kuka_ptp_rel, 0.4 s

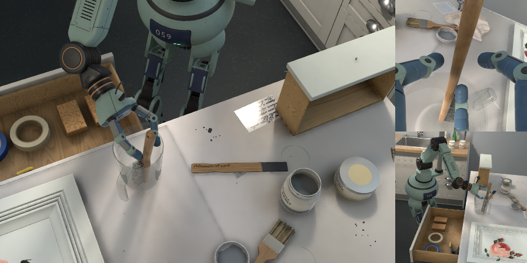R joints 4 32 94 92 57 -24, 638 161 328, 48 80 -37, 78 -58 -24, 47, tips 0 -32 147, 28 15 146, -26 16 147. Torso joints 279. Camera 1131 415 1290, -51 -14 -85, -34 94 5

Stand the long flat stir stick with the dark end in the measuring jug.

PTP_REL {A1 1.82, A2 -2.45, A3 1.32, A4 -1.78, A5 1.47, A6 1.36}
GRIP(65.6)
SET_thumb({thumb_x 0.0, thumb_y -9.0, thumb_z -0.7})
SET_index({index_x 8.2, index_y 5.0, index_z 0.1})
SET_middle({middle_x -8.7, middle_y 5.0, middle_z -0.1})
